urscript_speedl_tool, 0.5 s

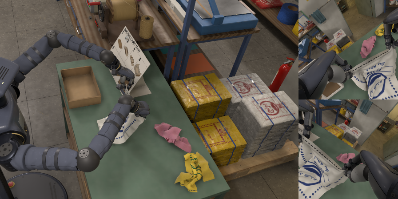R 70 1173 1030, -11 98 19, 87 0 49, 0, tips 16 43 124, 27 51 126, 6 44 123, -10 43 56, -22 42 51. L 6 1151 1189, 3 99 -13, -96 0 -26, 0, tips 14 -38 125, 25 -48 125, 6 -48 126, -10 -43 56, -22 -42 51. Base. Camera 2270, 8 72 69, 99 -11 0

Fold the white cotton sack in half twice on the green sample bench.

speedl(in_tool([-0.017, 0.060, 0.148, -0.01, 0.69, 0.01]), a=5) # right
rq_move(255) # right
set_thumb([0.000, 0.000, 0.000]) # right
set_index([0.000, 0.000, 0.000]) # right
set_middle([0.000, 0.000, 0.000]) # right
set_ring([0.000, 0.000, 0.000]) # right
set_little([0.000, 0.000, 0.000]) # right
speedl(in_tool([0.057, -0.056, -0.013, 0.03, -0.06, -0.27]), a=5) # left
rq_move(255) # left
set_thumb([0.000, 0.000, 0.000]) # left
set_index([0.000, 0.000, 0.000]) # left
set_middle([0.000, 0.000, 0.000]) # left
set_ring([0.000, 0.000, 0.000]) # left
set_little([0.000, 0.000, 0.000]) # left
set_base([0.000, 0.000, 0.000])
